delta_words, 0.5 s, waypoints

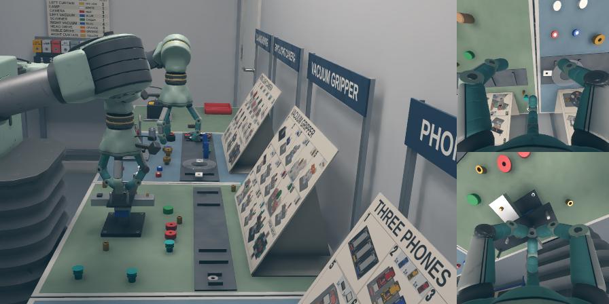R -226 421 1079, 0 100 0, -83 0 -56, 14, tips 0 -16 132, 12 7 132, -13 7 132. L -138 374 1406, 0 100 0, -50 0 87, 91, tips 0 54 147, 46 -26 147, -46 -26 147. Base. Camera 523, 1 28 96, 100 -4 0

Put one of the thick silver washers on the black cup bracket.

R down 6 near 2 tipaway 1 tipright 1 close 14t500502499i497498498m503497498 L down 1 away 1 open 1t500500500i500500500m500500500 B500500500
